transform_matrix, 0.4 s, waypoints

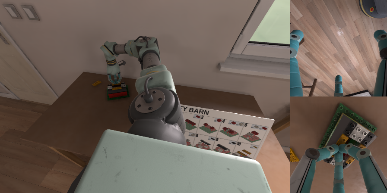R 381 -675 849, 0 0 -100, -42 91 0, 0, tips 0 -8 146, 7 4 146, -7 4 146. L 51 608 1085, 0 0 -100, 0 -100 0, 142, tips 0 82 147, 71 -41 147, -71 -41 147. Base. Head -78 47. Camera 40 -77 1402, 14 -66 -73, -98 -21 0
right matrix: -0.905 -0.425 0.002 0.381 -0.425 0.905 -0.001 -0.675 -0.001 -0.002 -1.000 0.849; gripper: 0.000; thumb: 0.000 -0.008 0.146; index: 0.007 0.004 0.146; middle: -0.007 0.004 0.146
left matrix: 1.000 -0.002 -0.002 0.051 -0.002 -1.000 -0.001 0.608 -0.002 0.001 -1.000 1.085; gripper: 0.142; thumb: 0.000 0.082 0.147; index: 0.071 -0.041 0.147; middle: -0.071 -0.041 0.147
base: 0.000 0.000 0.000
head: -1.357 0.824

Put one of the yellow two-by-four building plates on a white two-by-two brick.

right matrix: -0.933 -0.360 -0.002 0.320 -0.360 0.933 0.000 -0.686 0.001 0.001 -1.000 0.889; gripper: 0.048; thumb: 0.000 -0.031 0.134; index: 0.028 0.016 0.133; middle: -0.029 0.017 0.132
left matrix: 1.000 -0.002 -0.002 0.051 -0.002 -1.000 0.000 0.606 -0.002 0.000 -1.000 1.086
